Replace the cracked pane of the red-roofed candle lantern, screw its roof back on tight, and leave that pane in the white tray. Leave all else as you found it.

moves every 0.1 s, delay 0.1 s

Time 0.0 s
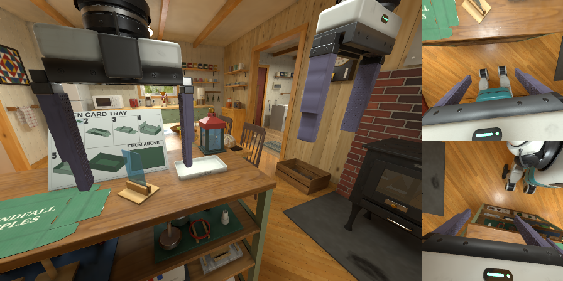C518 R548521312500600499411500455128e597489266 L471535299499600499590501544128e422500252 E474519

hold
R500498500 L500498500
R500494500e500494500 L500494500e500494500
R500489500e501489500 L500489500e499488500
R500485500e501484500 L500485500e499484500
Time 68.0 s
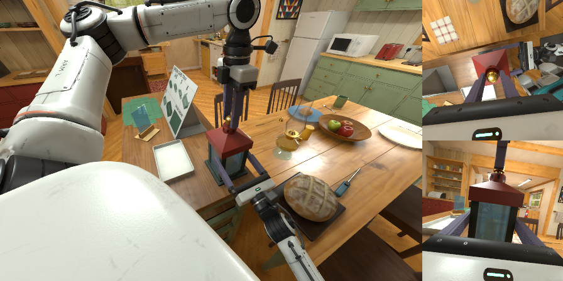C541 R513601342457482588590499544112e563608211 L510570345499600501527501404043e437513338 E545541

L500500500501551500500
L500500500500551500500e501504502
L500500500500551500500
L500500500500551500500
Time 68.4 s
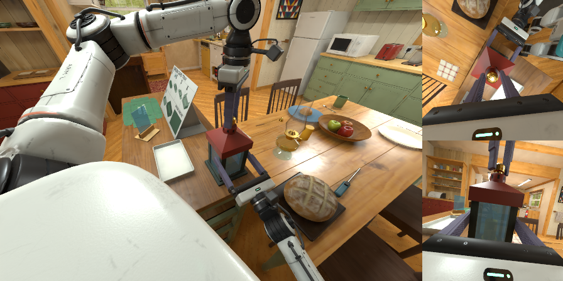C541 R513601342457481588590499544112e563609211 L510571345500600502451501413043e437515339 E545541

L500500500500551500500e501504501
L500500500500551500500
L499500500500551500500
L500500501500551500500e500503501
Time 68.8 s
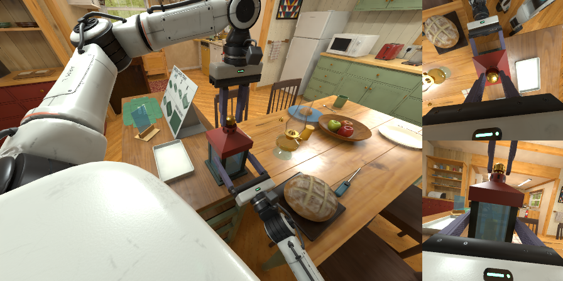C541 R513601342457482588590499544112e563608211 L509570346501600501404502473043e437517340 E545541

L500500501500551500500
L500499500501551500500
L499500500500550500500
L500500500500549500500e499502501
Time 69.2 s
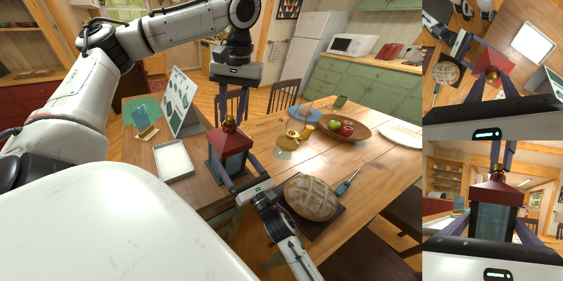C541 R513601342457481588590499544112e563608211 L510570347501600500413501549043e438519341 E545541

L500500500500542500500
L500500499500531500500
L500500500500518500500
L500500500500507500500
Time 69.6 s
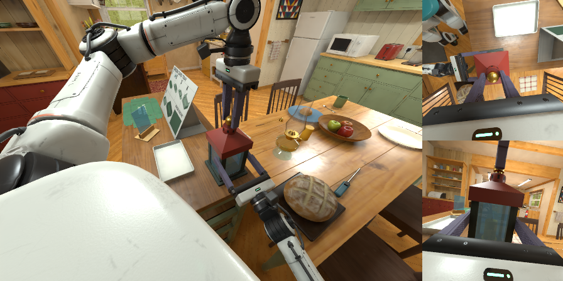C541 R513601342457482588590499544112e563609211 L510570347501600499458501591043e438520341 E545541

hold
hold
hold
L500500500500500500460
L500500500500500500460
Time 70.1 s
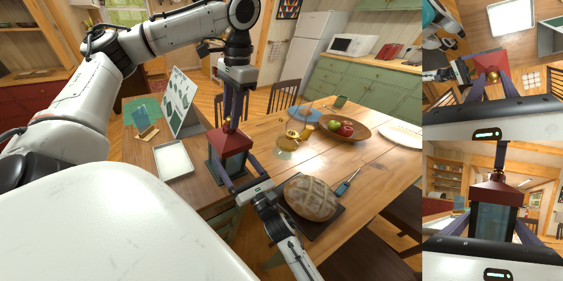C541 R513601342457481588590499544112e563609211 L511570347501600499464501593043e438521341 E545541

L500500500500500500460
L500500500500500500466
L500500499
hold
L500500499500497500500
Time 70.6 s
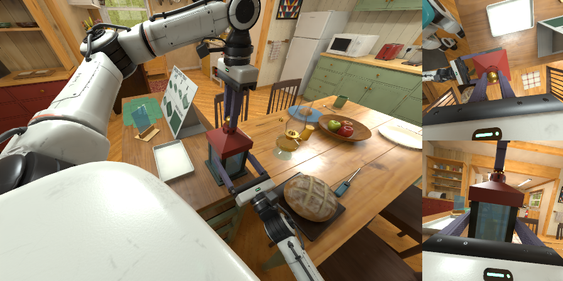C541 R513601342457481588590499544112e563609211 L510570347501600499464501593031e438521341 E545541

L500500499500492500500
L500500500500487500500
L500500500500481500500
L500500500500474500500e498496498
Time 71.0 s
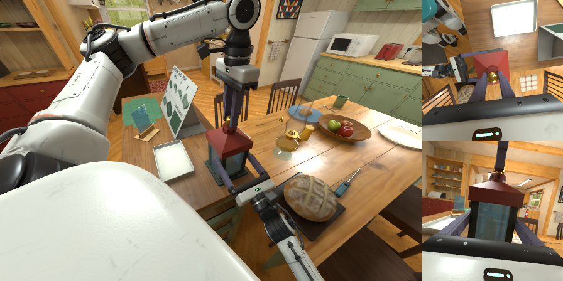C541 R513601342457482588590499544112e563609211 L510570347501600499453501589031e438521341 E545541

L500500500500467500500
L500500500500464500500
L500501500500464499500
L500501500500464499500e498495498
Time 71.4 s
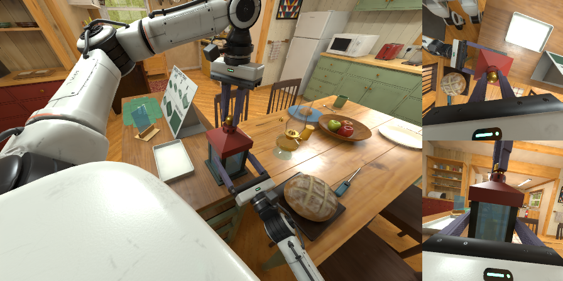C541 R513601342457482588590499544112e563608211 L510570347501600500418501558031e438519341 E545541

L500501500500464500500
L500501500500463500500
L500501500500463500500
L500500500500468500500
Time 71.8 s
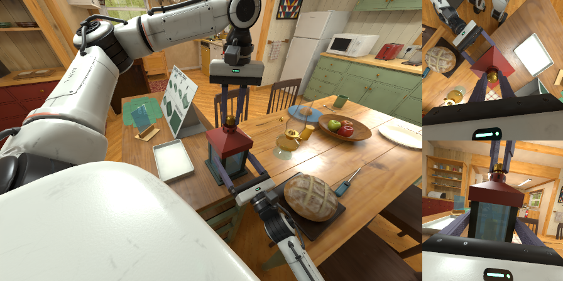C541 R513601342457481588590499544112e563608211 L509570347501600501400501506031e437517340 E545541

L500500500500475500500e498496499
L500500500500475500500
L500500500500470500500
L500500500500466500500
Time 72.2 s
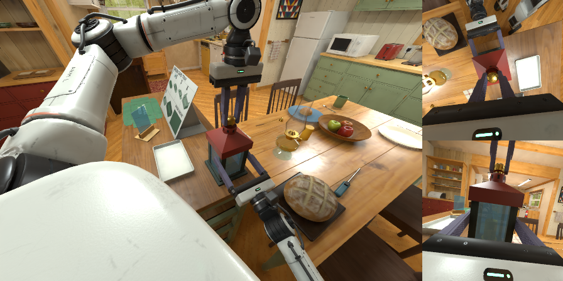C541 R513601342457481588590499544112e563609211 L509570346501600502407501462031e437517340 E545541

L499500500500464500500e498495497
L499500500500463500500
L499500500500463500500
L499500500500464500500
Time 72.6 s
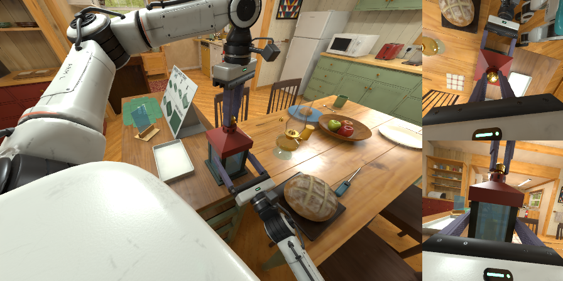C541 R513600342457481588590499544112e563608211 L509570346500600502440501420031e437514339 E545541

L499501500500464500500e498495498
L499501500500464500500
L498500500500464500500
L498500499500463500500
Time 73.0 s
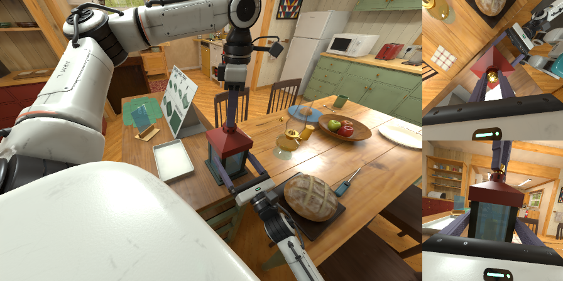C541 R513601342457481588590499544112e563609211 L510570345499600502492501400031e437513338 E545541

L499500499500463500500e499495498
L499500499500468500500
L499500499500475500500
L499500499500476500500
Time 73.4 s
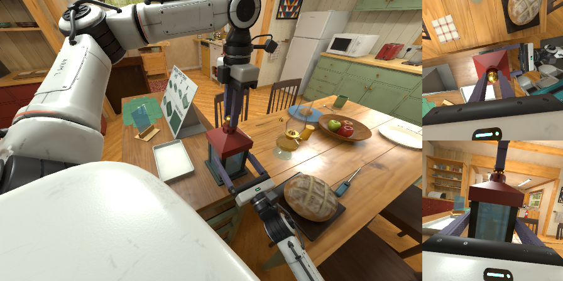C541 R513601342457481588590499544112e563609211 L511570345499600501544502410031e436512338 E545541

L499500499500470500500e500495498
L499500499499465500500
L499500499499464500500
L499500499500464500500e500494497
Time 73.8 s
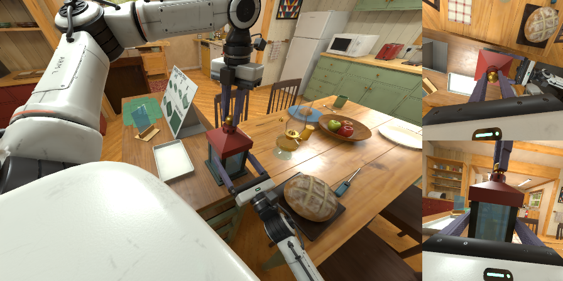C541 R513601342457481588590499544112e563609211 L511570345499600501579501439031e436510337 E545541

L499500499500464500500
L500500499499464500500
L500500499499464500500
L500500499500463500500e499493497
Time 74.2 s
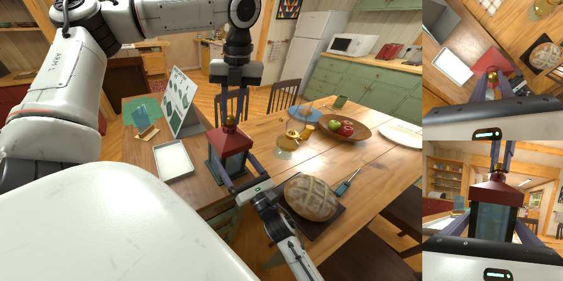C541 R513601342457481588590499544112e563609211 L511570346499600500599501490031e436508336 E545541

L500500499500463500500
L500500499499464500500
L500500499500464500500
L500500499500468500500e499494496
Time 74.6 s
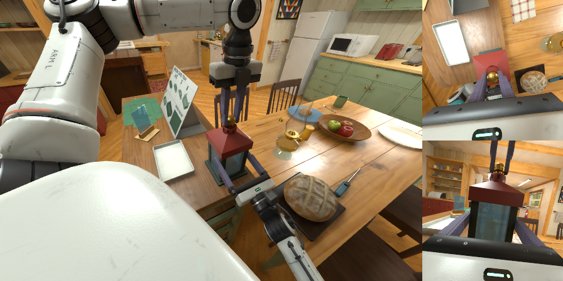C541 R513601342457481588590499544112e563609211 L512570346499600499590502544031e436506335 E545541

L500500499499475500500
L500500499500476500500
L500500499500470499500
L501500499500468499500e500494496
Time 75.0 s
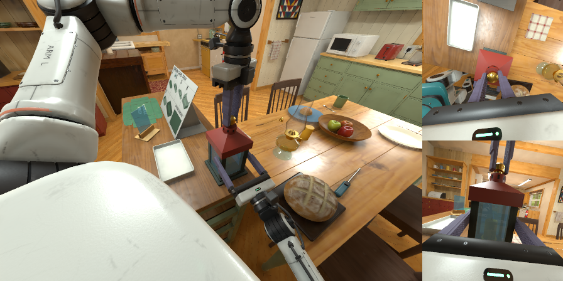C541 R513601342457481588590499544112e563609211 L511570347499600499563501578031e436504334 E545541

L501500499500471500500
L501499499500477500500
L501499499500484500500
L501498499500490500500
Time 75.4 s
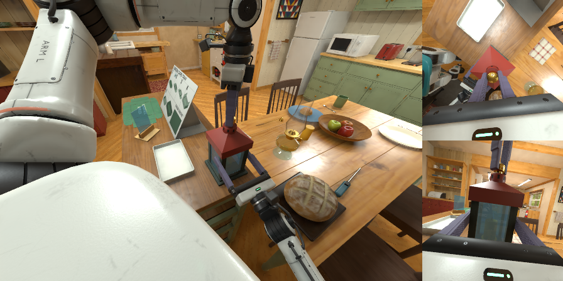C541 R513601342457482588590499544112e563608211 L511570347500600499524501597031e437502333 E545541

L501496499
L501495499
hold
hold
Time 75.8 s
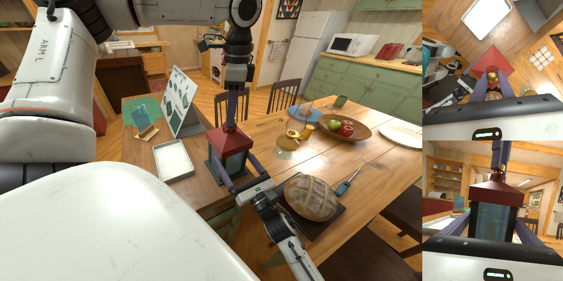C541 R513601342457482588590499544112e563608210 L511570347500600499515501599031e437501332 E545541

hold
L501495499500501499514
L501495499500501499512
hold
L501495499500500500500
L499500501
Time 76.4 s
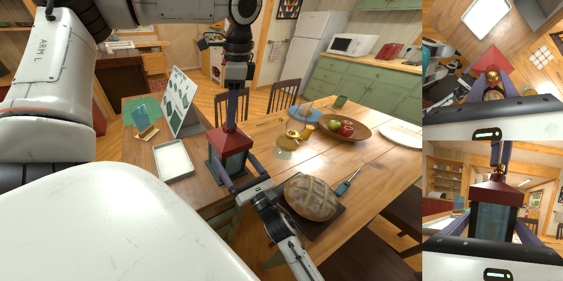C541 R513601342457482588590499544112e563609211 L511568347501600499515501599043e436501332 E545541

hold
L499502501
L500504500
L500504500500505500500
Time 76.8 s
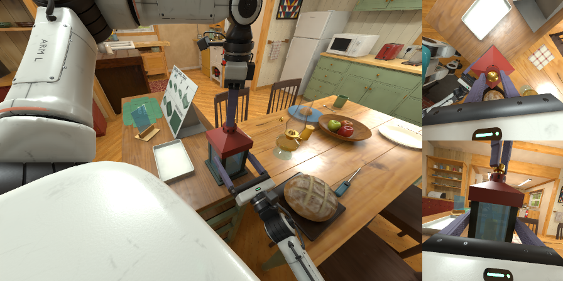C541 R513601342457482588590499544112e563608211 L511569347501600499515501599043e437501332 E545541

L500502500500513500500
L499501499500525500500e499502501
L499501499500538500500
L500500500500546500500
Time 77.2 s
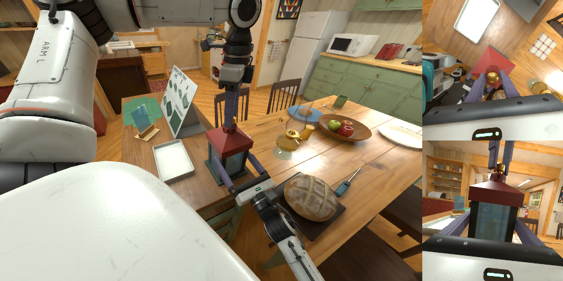C541 R513601342457482588590499544112e563608211 L511570347500600499543501590043e436502333 E545541

L500500501500549500500e500507504
L500500500500551500500
L500500500500551500500
L500501501500551500500e501506504
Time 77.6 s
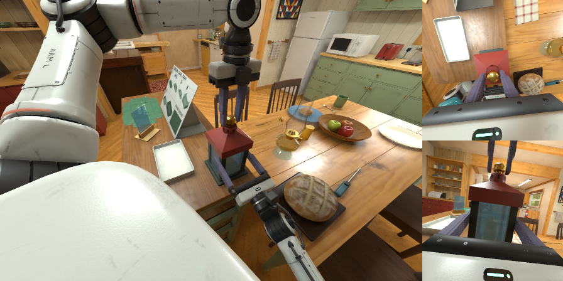C541 R513601342457482588590499544112e563608211 L512570346499600499593501536043e436506335 E545541

L500500501500551500500
L500499500500551500500
L500500500500551500500e501505502
L500500500500551500500
